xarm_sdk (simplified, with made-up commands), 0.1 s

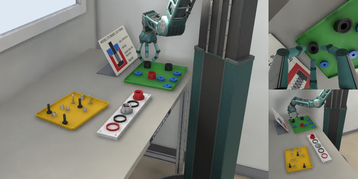R -102 -471 880, 0 0 -100, 56 83 0, 50, tips 0 -33 152, 29 17 152, -28 16 152. Base. Camera 1043 892 1576, -55 -71 -45, -79 61 1
arm.set_servo_cartesian([-102.1, -470.9, 880.1, -179.9, 0.0, 146.0])
arm.set_gripper_position(286)
arm.move_thumb(0.0, -33.3, 152.3)
arm.move_index(28.8, 16.6, 152.4)
arm.move_middle(-28.5, 16.4, 152.2)
base.move(0.0, 0.0, 0.0)

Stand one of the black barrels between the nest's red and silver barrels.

arm.set_servo_cartesian([-102.2, -470.9, 861.4, -180.0, 0.0, 146.0])
arm.set_gripper_position(287)
arm.move_index(28.8, 16.3, 152.3)
arm.move_middle(-28.3, 17.0, 152.2)
base.move(0.1, 0.0, 0.0)
